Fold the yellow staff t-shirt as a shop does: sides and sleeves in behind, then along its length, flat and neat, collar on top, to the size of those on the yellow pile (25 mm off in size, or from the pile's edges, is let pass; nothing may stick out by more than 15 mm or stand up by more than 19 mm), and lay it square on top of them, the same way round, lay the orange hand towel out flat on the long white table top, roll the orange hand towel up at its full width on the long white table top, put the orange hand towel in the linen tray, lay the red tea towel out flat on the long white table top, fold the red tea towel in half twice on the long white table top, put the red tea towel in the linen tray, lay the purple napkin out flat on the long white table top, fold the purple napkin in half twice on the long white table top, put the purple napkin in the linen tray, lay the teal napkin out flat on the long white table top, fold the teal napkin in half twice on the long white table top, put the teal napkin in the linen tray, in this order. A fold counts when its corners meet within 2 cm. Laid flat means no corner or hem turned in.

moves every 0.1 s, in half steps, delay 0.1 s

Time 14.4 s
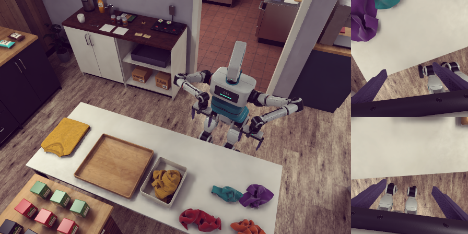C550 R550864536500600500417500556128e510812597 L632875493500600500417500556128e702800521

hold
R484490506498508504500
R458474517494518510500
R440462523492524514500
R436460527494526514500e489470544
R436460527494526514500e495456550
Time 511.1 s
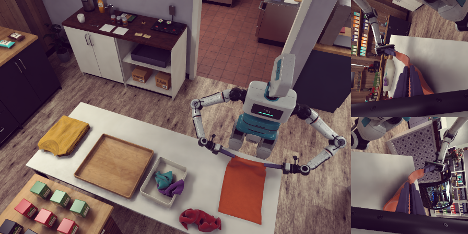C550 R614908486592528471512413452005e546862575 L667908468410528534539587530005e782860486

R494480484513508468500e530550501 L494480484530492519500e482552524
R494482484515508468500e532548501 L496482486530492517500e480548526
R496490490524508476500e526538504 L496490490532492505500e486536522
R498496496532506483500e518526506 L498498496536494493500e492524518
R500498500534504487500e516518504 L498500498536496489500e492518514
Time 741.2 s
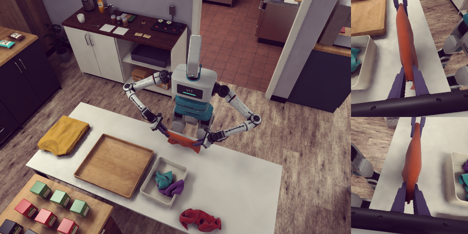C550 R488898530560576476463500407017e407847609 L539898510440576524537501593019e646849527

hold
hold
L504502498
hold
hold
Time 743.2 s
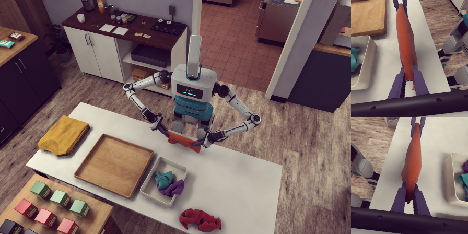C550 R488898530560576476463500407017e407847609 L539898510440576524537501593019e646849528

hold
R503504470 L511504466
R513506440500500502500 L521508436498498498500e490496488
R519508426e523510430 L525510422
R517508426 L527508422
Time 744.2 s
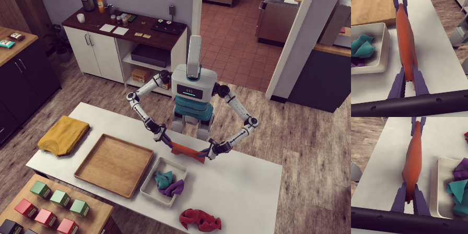C550 R496902507559578477464500407017e416852587 L547902488441577523537501593019e641851523

R509532536500500502500 L517534532500498496500
R511540538504500502500 L519540532502500494500
R513546542506500500500 L521548538504500494500
R513548544508500500500 L521550542506498494500
R513546544508500500500 L521548542506498494500
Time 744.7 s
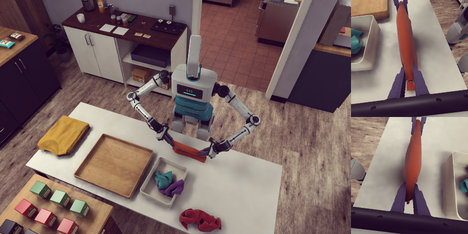C550 R499912518558579479463502407017e416856592 L551912498443579524537498593019e646852529

R515546546512498498500e500510512 L521546544510500492500
R515544548516498496500 L521544544512500490500
R515542548516500496500 L521542546514500490500
R515538546516500498500 L521538544514500490500
R508524530 L514524528510502494500
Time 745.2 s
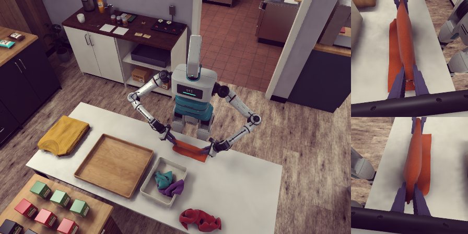C550 R504924530560579488463514408017e417860595 L555923509448579531536487592018e648853532

hold
R498504504 L504508504
hold
R498504502504500498500 L504508504504500496500
R496504502516500494500 L504508502514500492500
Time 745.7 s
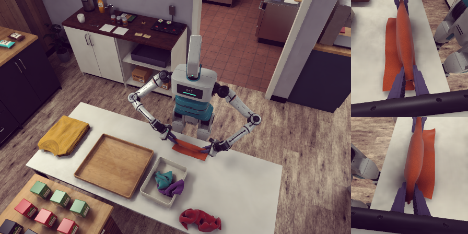C550 R505926532560580490464516408017e417860595 L556924511449579534536484592019e648853532

R496504500528498492500 L504508500526502486500
R496504498532498489500 L504508498532502483500e451520463
R496502498534498489500 L504508500534502483500e447518463
R496502498534500489500 L504508500532502483500
R496502496534500489500 L504508500532502481500
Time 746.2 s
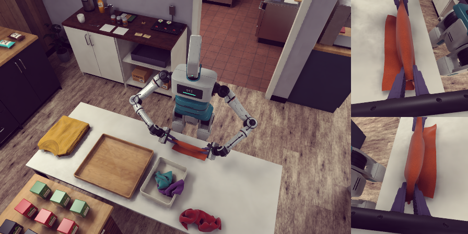C550 R504926531567574511467542415017e423862586 L556924510457573552534459585018e636858523

R496502496534500487500 L502506500534502481500
R498500496536500487500 L502506500536502481500
R498500496536500485500 L502506498538502483500
R496498494536500485500 L502504496538502483500
R496498494536500487500 L500502496536502483500
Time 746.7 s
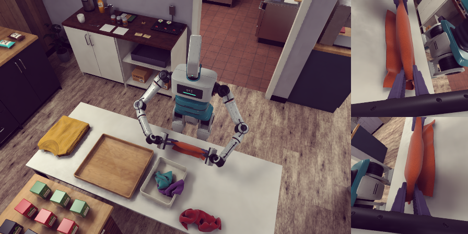C550 R504925530575557532474571434017e434866576 L555924509466558574527430566018e617863516

R496498496534500489514 L500500498532502483515
R498494500520500494509 L502494502520502490507
R500490504508500498526 L504490504508502496524
R500488506 L504488506
R498490504498500500525 L506488504498502500525
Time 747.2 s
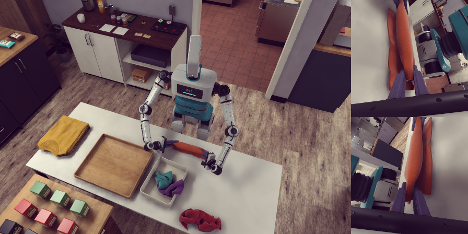C550 R504923530579544543480584449026e441867571 L556922509471545585520417551025e606864514

R482490502494500502500 L516490494494502502500
R466490505490500504519e462482517 L528490480490500502516
R458490505488500504500 L532490473488500504500
R458490505488500504500 L532492473488500506500
R458490503486500504500 L532492475488500506500
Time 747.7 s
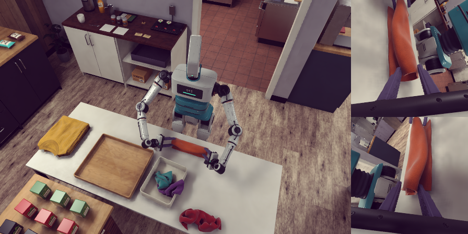C550 R496921531577550539478579443045e432863576 L562920505470550581523421557045e613861513

R460490503486500506510 L532490475486500506510
R474488504478500508500 L522488484476500508500e558474509
R490486504470500512510 L512484496468500511510
R496484504466500513500 L508482502466500513500
R496482502464500513510 L506482500466500515510
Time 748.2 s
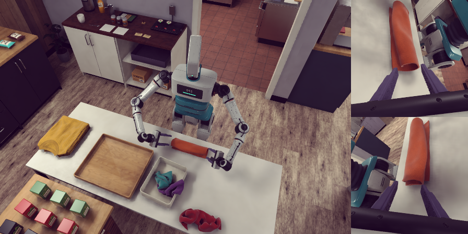C550 R490918532572564526471563428065e420859586 L568916501465564568529438573065e630855518

R494482502466500513500 L504482498466500515500
R494482502466500513509 L504480498466500515509
R494480502466500513500e469474545 L506480498466500515500
R496482502468500513500e473474540 L506482498468500513500
R498488500480500506500 L502490500480500508500
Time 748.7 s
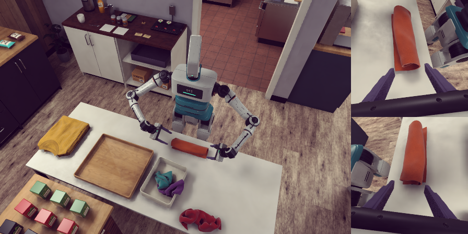C550 R488913533563578502465531412084e412852598 L569911501456578545535469588084e647848528

R500496500494500502500 L500496500
hold
hold
R510512502488500506506 L496510508488500504506
R520522504474500512512 L492522516472500508512
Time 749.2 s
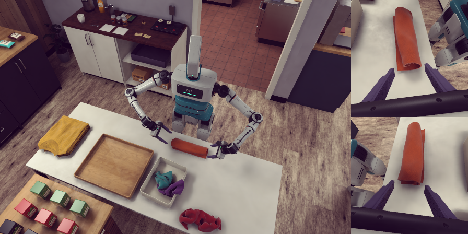C550 R488912532560580497464524410084e411852600 L569911501454580539536477590084e650846530

R524524506468500513500 L492524520466500511500
R524522502466500513518 L492522518466500513518
R524522502468500515500 L492522516468500513500
R526522502470500514500 L488522516470500510500
R536524493482500508500 L474526518480500506500
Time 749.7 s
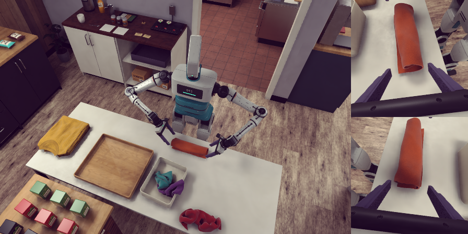C550 R495919533549583473463492407102e410855606 L567918506445583514537509593102e659839541

R546530485 L460532521
R548536481500500502500 L454536521500498498500
R544534483 L456532521
R526520492500500502500 L474518514
L492506504
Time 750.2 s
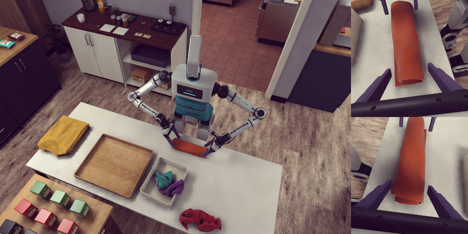C550 R506927530547583469464486408102e417863598 L557926512444583509536515592102e656846538

R500500500
R500500500500500500484 L500500500500500500484
hold
R500502500 L500502500
hold
hold
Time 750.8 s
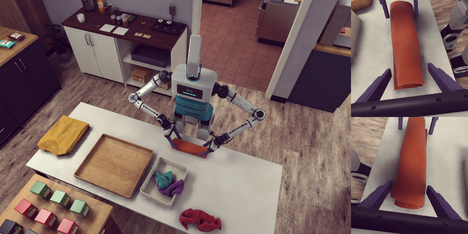C550 R507927530546583469464486408086e417863598 L556926512444583509536515592088e656846538

hold
R500500500500500500490 L502500500500500500484
R500500500500500500490
R500500500500500500492 L500500498
hold
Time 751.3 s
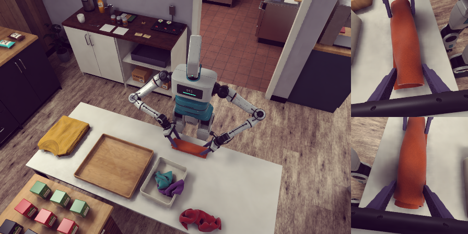C550 R507927530547583469464486408069e417863598 L557926512444583509536515592070e656846538

hold
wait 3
R500502500500500500505
hold
hold
hold
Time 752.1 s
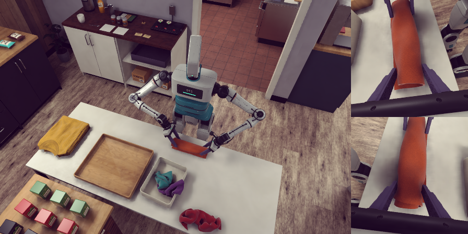C550 R507928530547583469464486408074e417864598 L556926512444583509536515592070e656846538

R500500500500500500496
hold
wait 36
R500500500500500500490 L500500500500500500490
R500500500500500500490 L500502500500500500490
R500500500500500500490 L500502500500500500490
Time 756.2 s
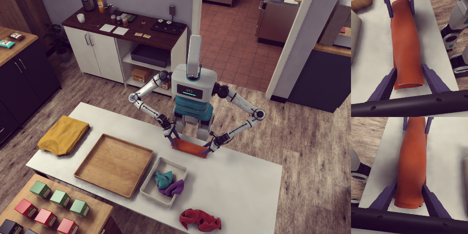C550 R507928530547583469464486408069e417864598 L556926512444583509536515592070e655847538

R500500500500500500492
L500500500500500500490
hold
R500500500500500500504
L500500500500500500492
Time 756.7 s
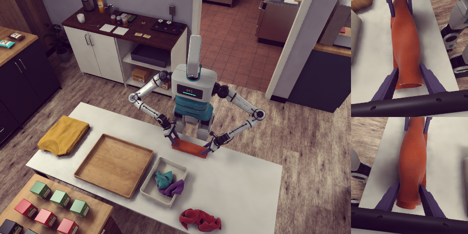C550 R507927530547583469464486408053e417864598 L556927512444583509536515592060e655847538

hold
hold
R500502500500500500490 L500502500500500500490
R500502502500500500490 L500502500500500500490
R500502502500500500490 L500502500500500498490
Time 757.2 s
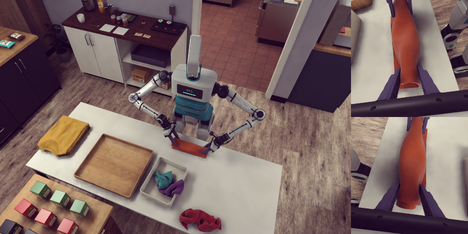C550 R507928530547583469464486408054e417864598 L556927511444583508536515592043e655847538

R502502502 L500502500500500498490
R500502502500500500490 L500504500500500500490
R500502502500500500490 L502504500500500500490
R500502502500500500490 L502502500500502500490
hold
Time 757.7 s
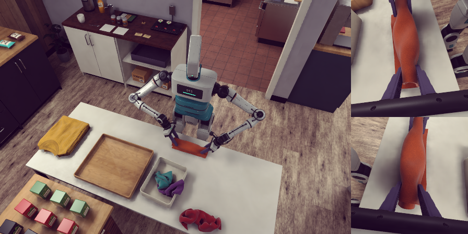C550 R507928530547582468464485408045e417864598 L556927511444583508536515592028e655847538

L500504500500500498490
L500504500500500498490
L502504502500500500490
R500502500502500500490 L502504500500500500490
R500502500502500500490 L502506500502500498490
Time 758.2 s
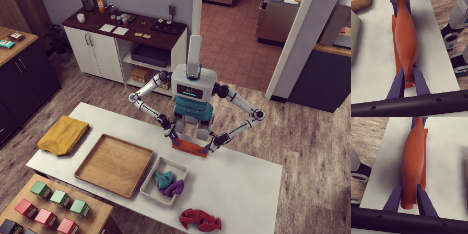C550 R507928530547582468464485408029e417864598 L556926511444583508536516592021e655847538

R498502500500500502490 L500506500502500498490
R498502500500500502490 L500504500500500498490
R500502500500502500490
R500502500500502500490
R498502500500500500490
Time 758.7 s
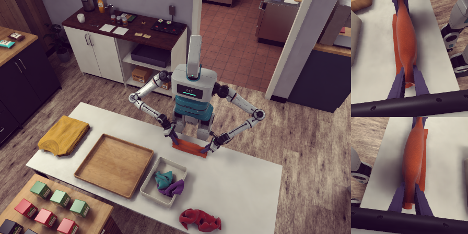C550 R507928530547582468463485408024e417864598 L556926511445583508537515592019e655847538

R498502500502500500490
hold
hold
R498502498500500502490 L502506500
R498502498500500502490
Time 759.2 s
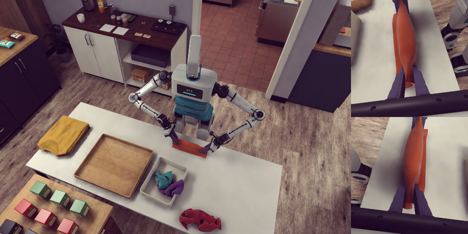C550 R507928530547583469463486408021e417864598 L556926511445583508537515592019e655847538

R498502500500500500490
hold
hold
R498504498516500496500 L502506500516498494500
R498504498530500490500 L502506498532498487500
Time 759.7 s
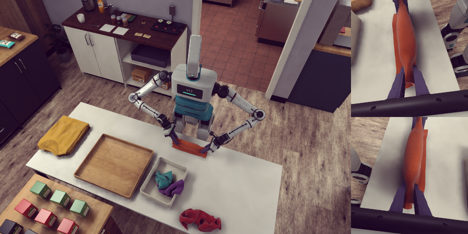C550 R507928531548583470464487408020e417863597 L556927511445583509536514592019e654848537

R498502498536500485500 L500504498538500485500e459526461
R498502500538500485500 L500502500538500485500
R498502500538500485500 L502502500536500485500
R498502500538500487500 L502502500538500485500
R500500500538500487500 L500500500538500485500
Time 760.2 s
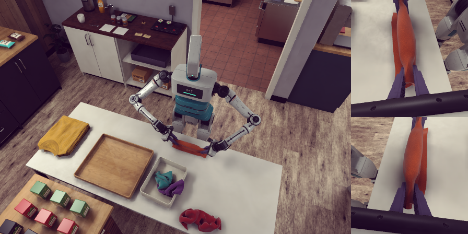C550 R507927530559581496464521409019e421862589 L556926511454581537536479591019e643855527

R500500500538500485500 L500498500536500485500
R498500500538500485500 L500498498536500485500
R498500500538500485500 L500500496538500485500
R500498498536500485500 L500500496536500485500
R500498498536500485500 L500496496534500485500
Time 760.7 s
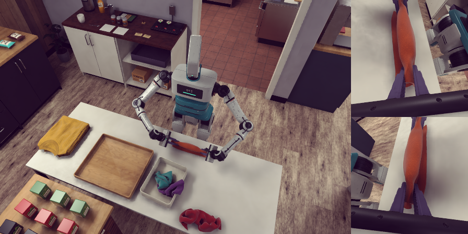C550 R506926529570569521469555422019e429865580 L556925510463568563531445578018e627861519

R498498498536502485500 L500496496536500485500
R498496496536502485500 L498498494536500485500
R498496494536500487490 L498496494536500485500
R498494494534500487514 L500494496532500487514
R500492500522500492509 L500492500520500492509
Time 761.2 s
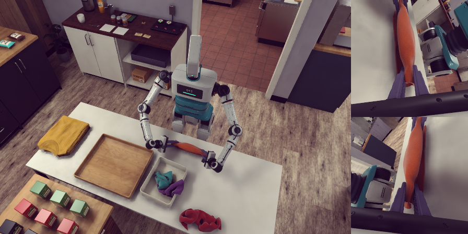C550 R506925528578548540479581445018e443868569 L555924508471548583522419554018e604864513

R502488504508500498527 L500488504506500496527
R502486506 L502486504
R498488506498500502514e478490506 L506488502498500500514
R482490504494500504500 L516490492494500502500
R462490505488500504508 L530492480488500504500
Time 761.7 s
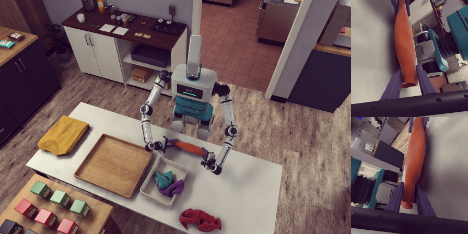C550 R506922529579544543480584450047e440866570 L556921508472545585520416551046e607864513

R454492505486500504500 L536490473486500506500
R454492505486500504500 L536490471486500506500e532478495
R456490505486500506500 L536492471486500506500e530476497
R458490503484500506509 L534492473486500506511
R474492502480500508500 L524492486478500508500
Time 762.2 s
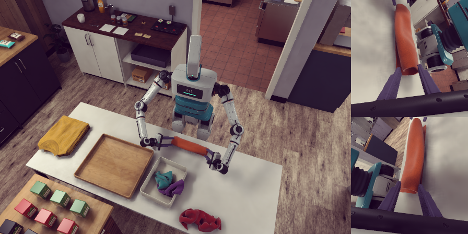C550 R494919530576554536475575439056e429862578 L566918501469554578524425561046e616858513

R490494502474498510509 L510492496472500510520
R498492504470498512500 L504492500470500510500
R498492502470500512509 L502492500470500510508
R498490500470500510500 L502490500470500510500
R500490500470500510509 L502490500470500510509
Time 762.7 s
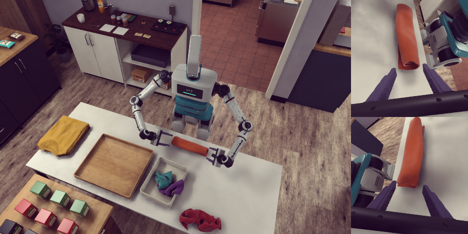C550 R491917531569569520469554422075e419859588 L568916500463570562531446579074e634854520

R498490502470500512500e471480534 L502490498470500512500
R496488500470500512508 L502490498470500512509
R496488500470500512500 L502488498470500512500
R498490500472498510500 L502488498472500510500
R498494500484498506500 L502492500482500506500
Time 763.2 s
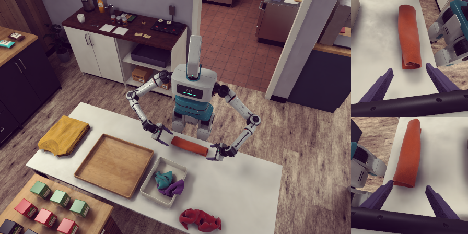C550 R490914531560580498464525410092e413854598 L569913500455580540535475590092e648847529

R500498500 L500498500
hold
hold
R510508508488500504504 L496508510490500504503
R522516516478500508507 L492516520480500508506
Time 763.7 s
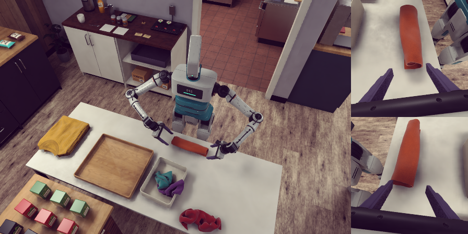C550 R490914531558581494464519409092e412854599 L569913500453581535536481592092e650846531

R526518520474500510500 L492518526474500510500
R524518518474500510503 L490516524474500510510
R524518516476500508500 L490516522474500510500
R526518514478500508500 L488518522476500508500
R534522503484500506500 L478524522484500504500
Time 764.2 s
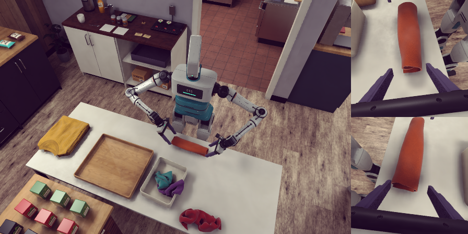C550 R497919535550583475464494407102e411857606 L566918507446583515536507593092e659840540

R540528491492500504500 L466530521492500502500
R542534483496500504500 L458534519496500500500
R538532485496502504500 L462530521496500500500
R524520494 L476518512e490510490
Le496500494
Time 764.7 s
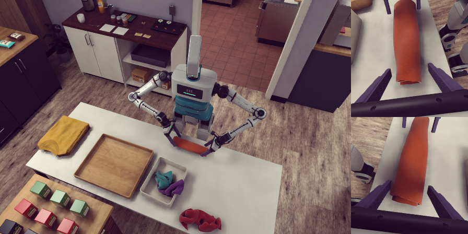C550 R508927533547583469463486408102e417865600 L557926513445583509536514592102e656845538

hold
R500500500500500500484 L500500500500500500484
hold
R500500498 L500500500
hold
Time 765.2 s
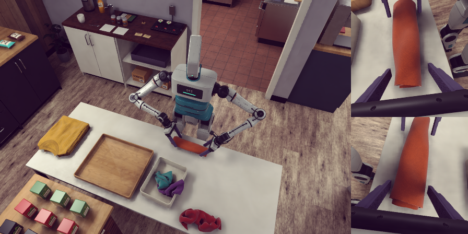C550 R508927533546583468463485408102e417865600 L557926513445583509536515592097e656845538

hold
hold
R500500500500500500490 L500500500500500500484
R500502500500500500490
R500502500500500500493 L500502500
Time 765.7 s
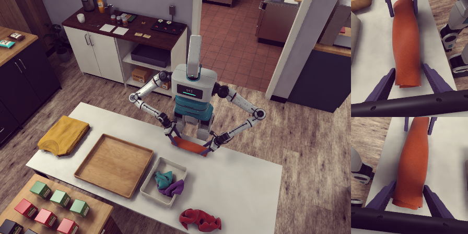C550 R508927533546583468463485408076e418865600 L557926513445583509536515592070e656845538

hold
hold
hold
R498500500500500500490 L500500500500500500483
R498502500500500500490
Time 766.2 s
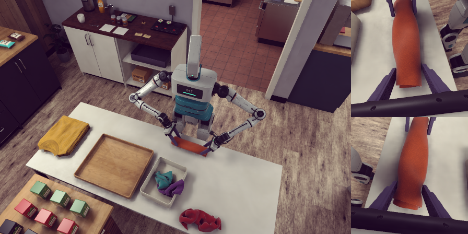C550 R508927533547583468463485408060e417865600 L557926513445583509536515592070e656845538

R500502500500500500493
hold
hold
hold
R500500500500500500490 L500502500500500500490
R500502500500500500490 L500502500500500500490
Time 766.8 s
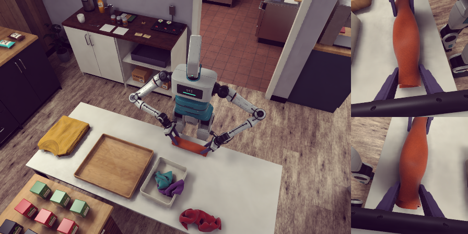C550 R508927533547583468463485408044e417865600 L557926513445583509536515592044e656845538

R500502500500500500495 L500502500500500500494
hold
R500502500502500500490 L502500500500500500490
R500502500502500500490 L502502500500500500490
R498502498500500500490 L502502500500500498492
